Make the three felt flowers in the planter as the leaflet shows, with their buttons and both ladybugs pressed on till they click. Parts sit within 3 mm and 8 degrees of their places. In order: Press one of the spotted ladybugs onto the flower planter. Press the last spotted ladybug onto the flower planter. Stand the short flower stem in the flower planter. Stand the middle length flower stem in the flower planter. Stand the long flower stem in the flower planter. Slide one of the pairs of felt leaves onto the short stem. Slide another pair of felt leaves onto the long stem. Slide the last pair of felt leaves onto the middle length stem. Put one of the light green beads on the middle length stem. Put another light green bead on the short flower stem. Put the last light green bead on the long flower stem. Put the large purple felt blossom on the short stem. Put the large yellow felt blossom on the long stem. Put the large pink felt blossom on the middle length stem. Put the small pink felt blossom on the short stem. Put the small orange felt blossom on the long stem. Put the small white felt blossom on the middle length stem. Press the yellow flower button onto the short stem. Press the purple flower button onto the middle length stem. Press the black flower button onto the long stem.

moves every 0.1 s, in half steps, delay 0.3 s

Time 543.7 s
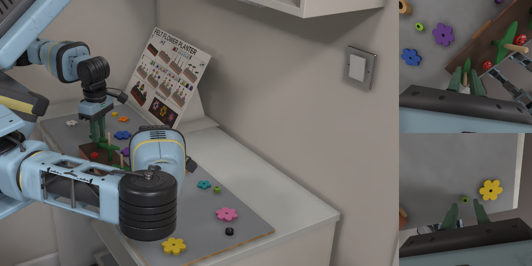C526 R476684508500600500551500414036e480620431 L425676599500600500458500409020e361618642

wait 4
L500484500500502500503e498484500
L498468500
L500446500500500500500
L502434500500498500495
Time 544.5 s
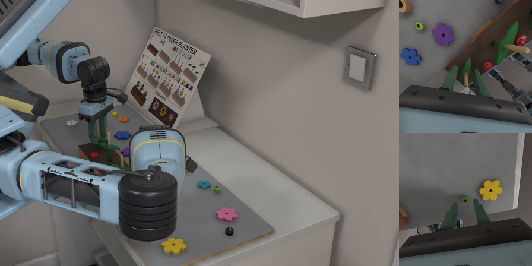C526 R476684508500600500551500414036e480620431 L425676599500600500459500409036e361618642

L511430506500490500500
L518442513500482500500
L527470522500474500500
L530498528500468500500
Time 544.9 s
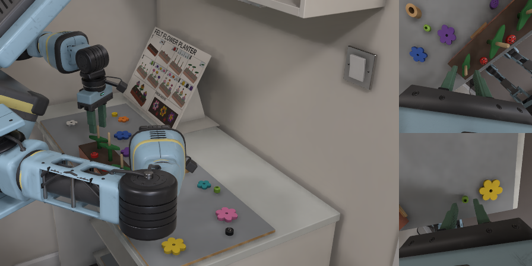C526 R476684508500600500551500414036e480620431 L425666599500600500459500409034e361613641

Re500500500 L532514529500466500500e513500492
L533516527500466500500
L533514527500466500500
L535514527500466500500
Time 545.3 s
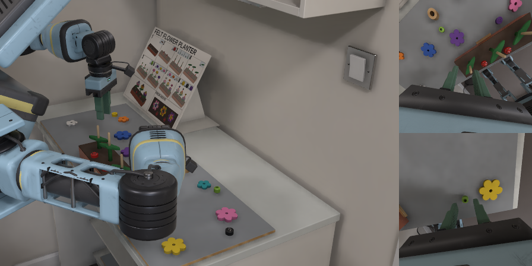C526 R476684508500600500551500414036e480620431 L431658604500600500476500403034e363609640

L535516527500466500500
L537516527500466500500
L537516527502466498500
L534516529502466498500
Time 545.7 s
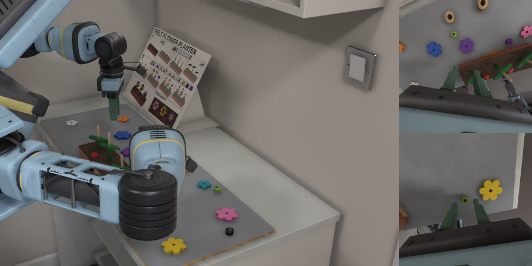C526 R476684508500600500551500414036e480620431 L438662609500600500502500400034e366610638

L534518529500466500500e522504485
Re500504498 L535522527500466500500
L533534523500468500500
R500500500 L528548520500470500500e520522487
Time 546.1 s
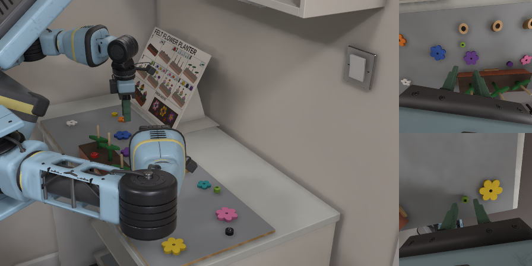C526 R476684508500600500551500414036e480620431 L446665615500600500527500404034e371613635

L522546515500480498500
L511548510500490498500
L503544505
L502530500
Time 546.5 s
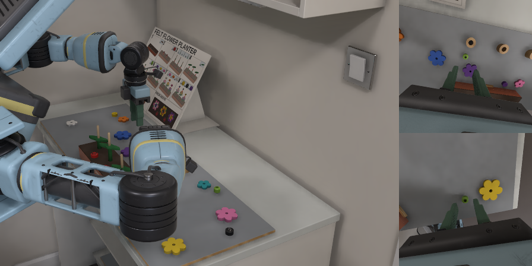C526 R476684508500600500551500414036e480620431 L453672621499600500550500413034e377616632

L500522500
L500516500
L500512500
L500508500
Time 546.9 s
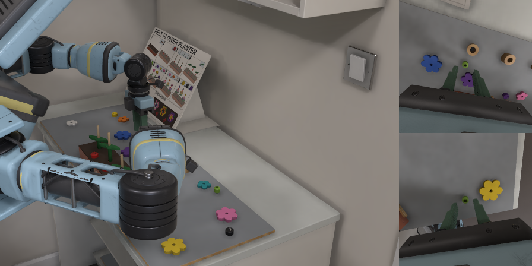C526 R476684508500600500551500414036e480620432 L454681622500600500554500416034e378621631

hold
L500502500
hold
hold
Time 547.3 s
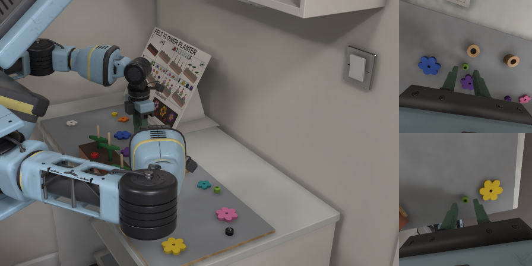C526 R476684508500600500551500414036e480620432 L454684622500600500554500416034e378622631

hold
L500506502
L500514502
L498522500
L498526500
L500524500
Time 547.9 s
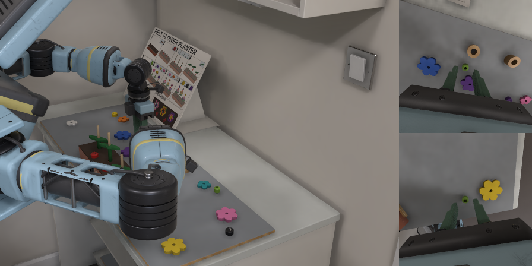C526 R476684508500600500551500414036e480620432 L454685622500600500554500416034e378623631

L502520500
L500514500
L500510500
L500506500
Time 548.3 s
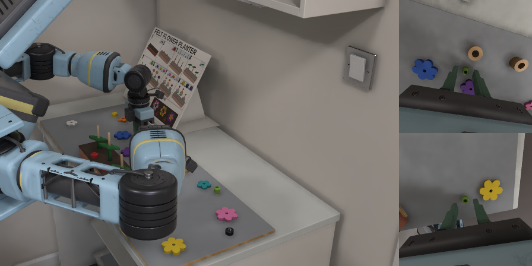C526 R476684508500600500551500414036e480620432 L454690622500600500554500416034e378626631

hold
hold
hold
L500500500500500500495
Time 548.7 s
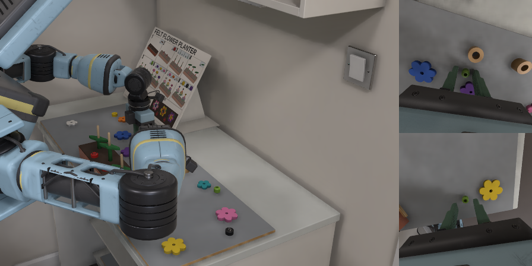C526 R476684508500600500551500414036e480620432 L454692622500600500554500416034e378627631

hold
L500500500500500500495
L500500500500500500495
L500500500500500500495
L500500500500500500495
